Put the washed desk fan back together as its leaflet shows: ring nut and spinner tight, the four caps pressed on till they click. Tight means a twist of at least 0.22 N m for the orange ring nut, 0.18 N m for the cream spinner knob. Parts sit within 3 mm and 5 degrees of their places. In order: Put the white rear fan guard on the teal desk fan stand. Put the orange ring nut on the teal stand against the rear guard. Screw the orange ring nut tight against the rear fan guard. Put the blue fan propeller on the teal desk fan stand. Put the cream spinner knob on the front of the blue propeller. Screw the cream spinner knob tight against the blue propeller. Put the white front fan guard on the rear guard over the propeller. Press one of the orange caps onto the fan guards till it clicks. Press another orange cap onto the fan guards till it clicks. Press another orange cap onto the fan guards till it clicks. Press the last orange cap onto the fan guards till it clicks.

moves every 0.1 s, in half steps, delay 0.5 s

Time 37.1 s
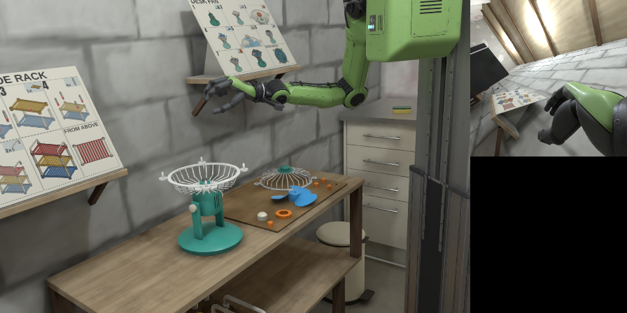C516 R476549562414547478463414464038t515520625i523574626m506573625r490540566e592556613

hold
B499500504
B497500514
B495500529
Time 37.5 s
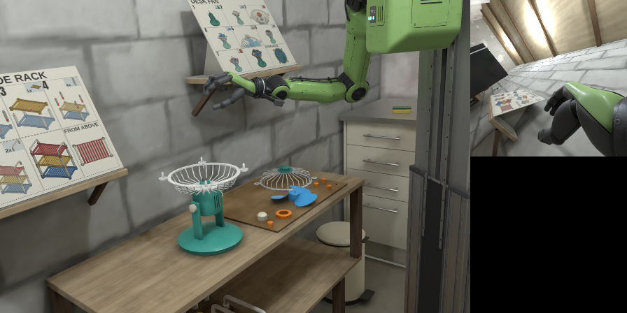C516 R476547562414547478463414464038t515520625i523574626m506573625r490540566e592552612

B493500543
B491500555
R500498497 B489499564
B488499571
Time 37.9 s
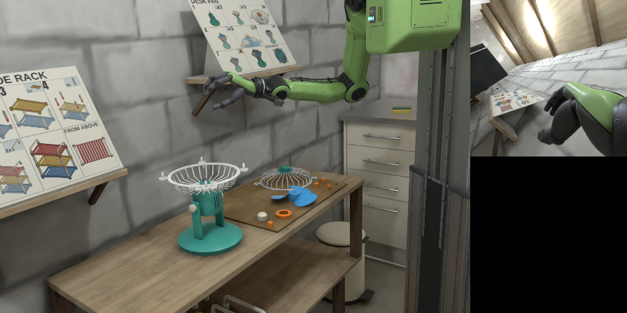C516 R476547562414547478463414464038t515520625i523574626m506573625r490540566e592552612

B487499574
B487499576
B487499575
B488499571
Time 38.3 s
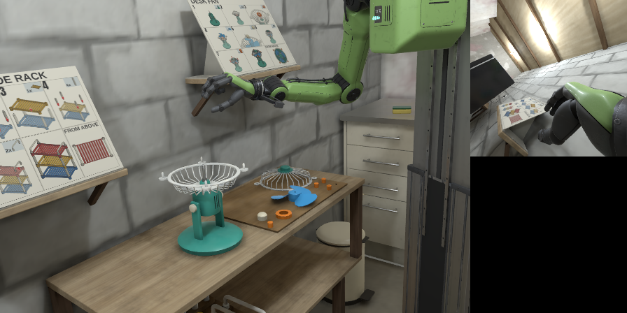C516 R476547550417547470466414461038t515520625i523574626m506573625r490540566e586552610

B489499565
B490499557
B492499546
B495500533
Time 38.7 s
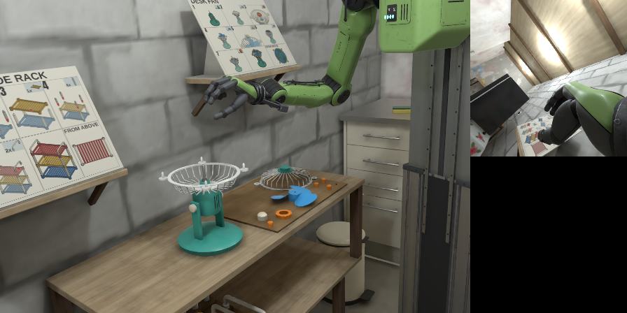C516 R481547517426547451477414454038t515520625i523574626m506573625r490540566e574552603

B497500518
hold
R499502501
R499500501
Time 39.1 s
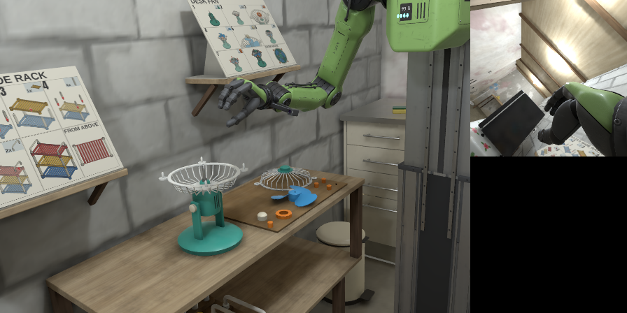C516 R490547495436547439485414450038t515520625i523574626m506573625r490540566e565552594

hold
hold
R506530517510500493500t500499500i500501500m500502500
R511564535518500487500t500490500i500509500m500510500
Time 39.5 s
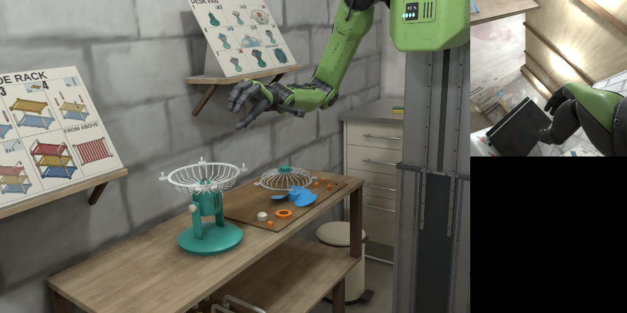C516 R495547485442547434489414449038t515520625i523574626m506573625r490540566e563552591

R516590556525502479500t500484500i500515500m500516500
R519600567529502478500
R523604576530504476500
R523604578530504476500
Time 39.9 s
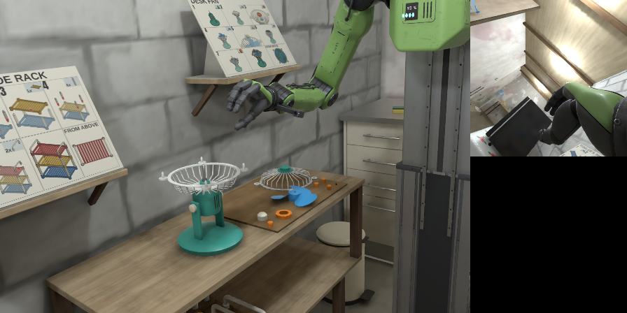C516 R495547485442547434489414449038t515520625i523574626m506573625r490540566e563552591

R524602583529506478500
R526600587529506478500
R529598592526508478500
R529594595525508479500
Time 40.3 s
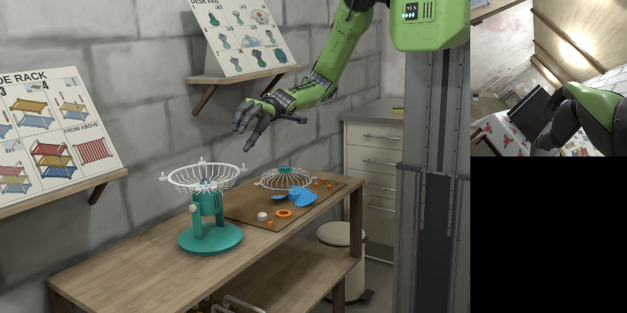C516 R498565496448564443478426436065t515507625i523587626m506587626r490540566e565547601

R530590597526508481500
R531586599525510482500
R534584602523510484500
R536580605523510484500
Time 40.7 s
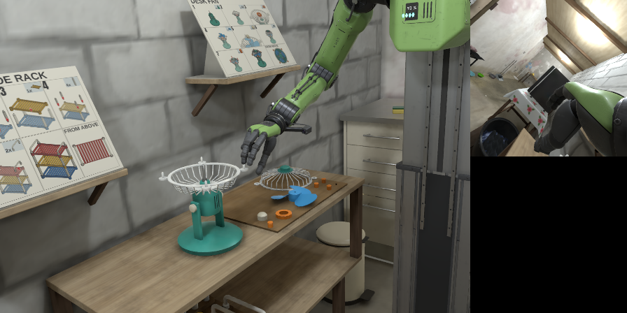C516 R503585512457580458466443425070t515504625i523589626m506589625r490540566e568539611

R538576606522512485500
R537574608522512485500
R538572609521512486500
R538566606519512488500
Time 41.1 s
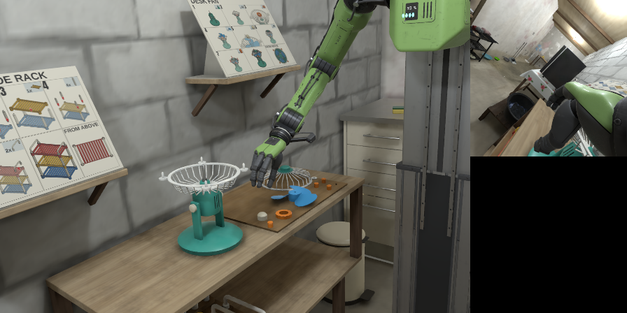C516 R510605533468592476454463419070t515504625i523589626m506589625r490540566e571534618

R533554591518512489500
R525538567514510494500
R514520535508504497500
hold
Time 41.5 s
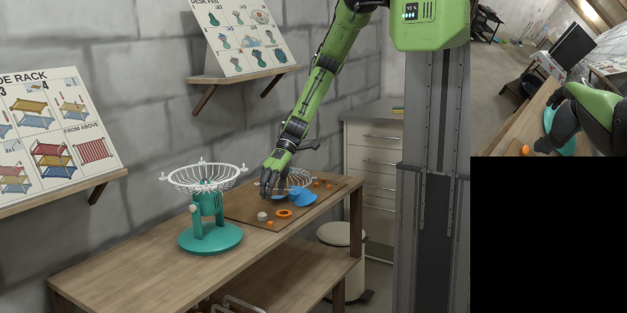C516 R519624559480598496444485419070t515504625i523589626m506589625r490540566e576531621

R500500500
hold
R500502500500502500500
R501518501500506500500
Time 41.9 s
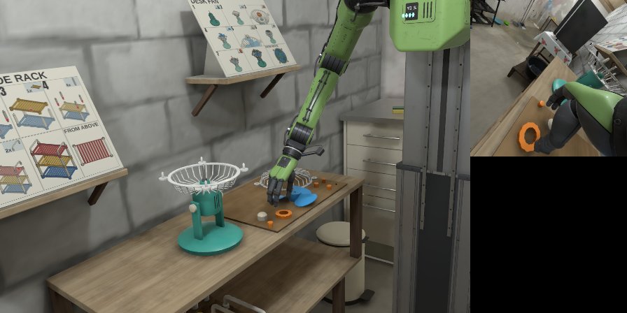C516 R525635577486599509437498422070t515504625i523589626m506589625r490540566e580531622

R502534504501508501500
R502544504501510501500
R503546503500510500500
R503540500500508500500
R500530500500506500500
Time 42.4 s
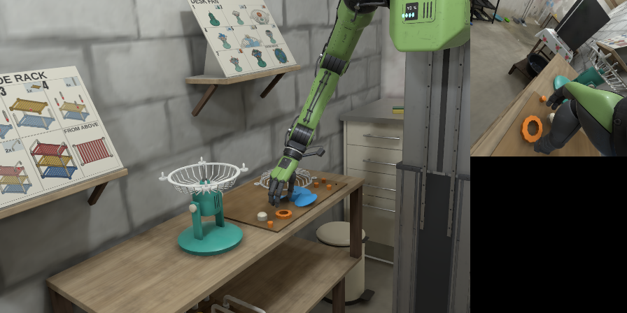C516 R526637580487599511436500423070t515504625i523589626m506589625r490540566e581531621

R499516499
hold
hold
hold
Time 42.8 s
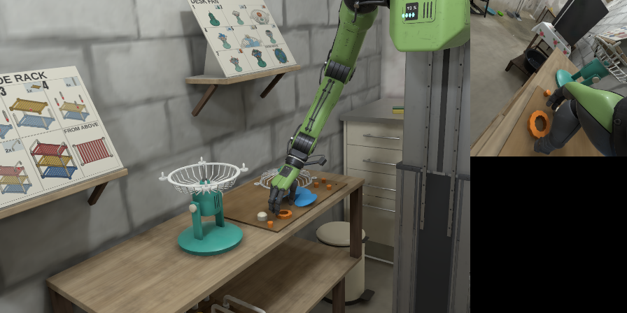C516 R527646581488599512431500428070t515504625i523589626m506589625r490540566e584538616

hold
R500500500
R501500499
hold
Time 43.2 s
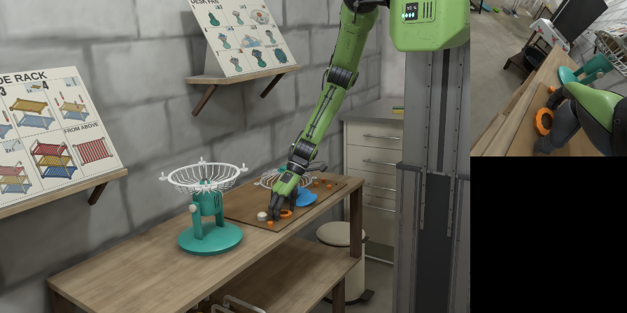C516 R527650581488598512429500430070t515504625i523589626m506589625r490540566e585542612

Ri501501500
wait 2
Rt500507500i500492500m500492500
Rt500510500i500489500m500488500
Rt500510500i500489500m500488500
Rt500509500i500490500m500495500
Rt500497500i500495500m500499500
Rt500500499i500499499m500497499
Rt500507499i499497499m500494498r500500499
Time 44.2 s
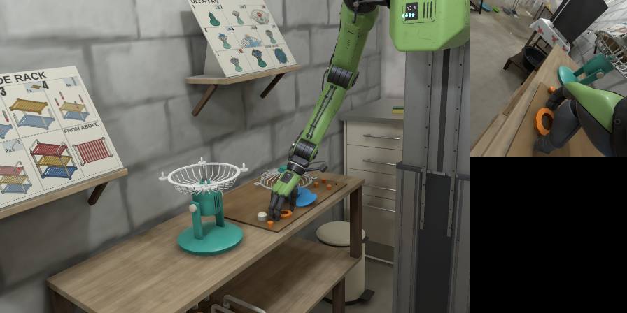C516 R527650581488598512429500430063t515507625i524586626m506585626r490540566e585542612

Rt501516498i499495499m500492498r500500497
Rt501518498i499494500
Rt501518497i500492499m500490498r500500497
R500492500i500491499m500489498r500500497
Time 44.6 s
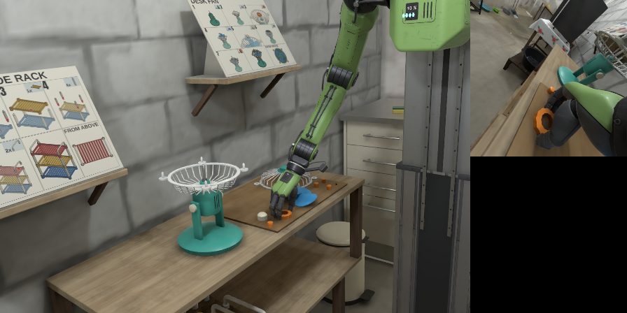C516 R527650581488599512429500430052t515511625i524578626m506579626r490540566e585542612

R500478500500496500500
R500460500500490500500r500500497
R501444501500486500500
R501448499500488500500t500518498i499493499r500501497
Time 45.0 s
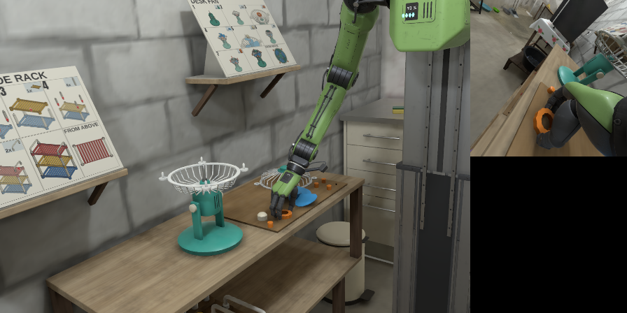C516 R527650581488598512429500430048t516514624i523577625m506577625r490540563e585542612

R501472499
R500492500500498500500
R500498500500500500500r500501498
hold
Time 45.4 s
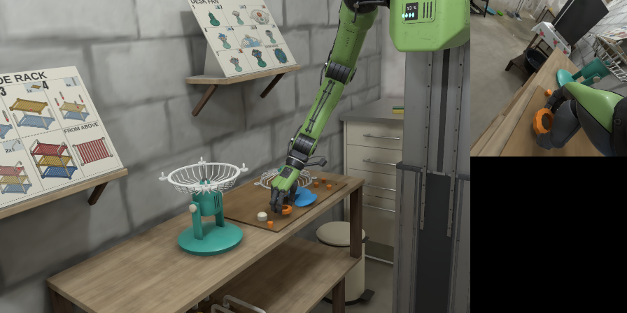C516 R527644581487598512432500426048t516513624i524576625m507577625r490540560e584538616

R495490482497502500500
R484472452490504499500
R476452420486508498500
R472438398483510498500
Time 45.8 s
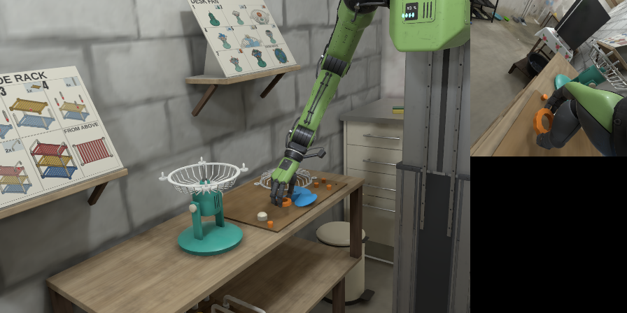C516 R527638581487599511436501423048t515513624i524576625m507577625r490541557e582532621

R472426386484512499500
R473420385489514500500
R472414392496518502500
R469408401499522501500
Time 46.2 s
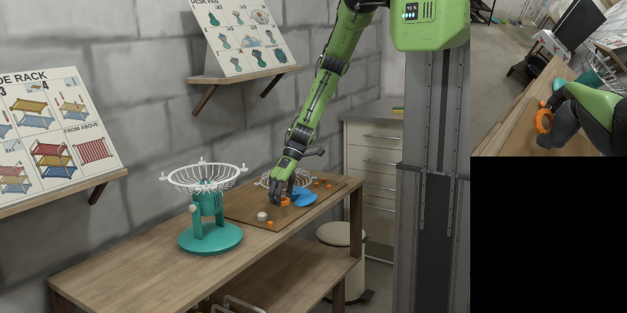C516 R525635574488599507434498425048t515513624i524576625m507577625r490542556e581532621

R461402415501528501500
R452402434507534501500
R440408456510540501500
R430416476508546500500
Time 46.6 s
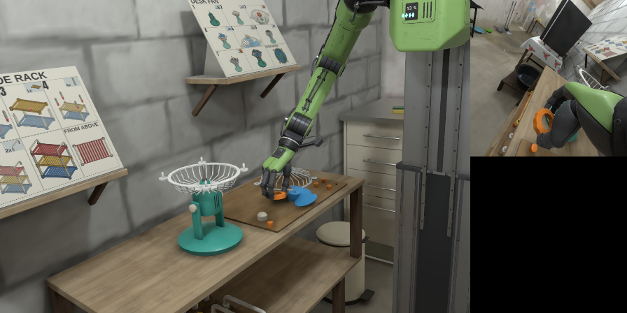C516 R520621553489599499428492431048t515513624i524576625m507577625r490542556e577533620

R418432497508550500500
R404454518511554500500
R397474535510554498500t502518497r500501500
R394488544508556500500
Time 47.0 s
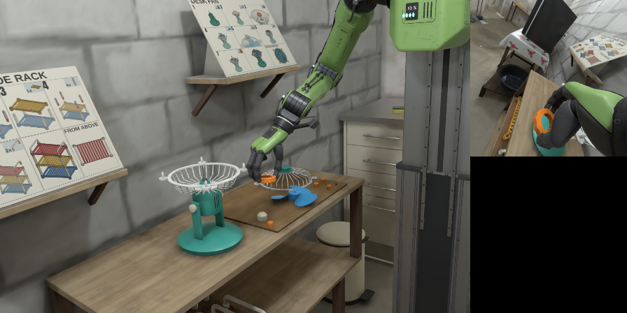C516 R511601535488599503416492447048t515513624i524576625m507577625r490542556e571540612

R394494552507556498500
R399494556507554498500
R416500553504544498500
R442514542503528500500
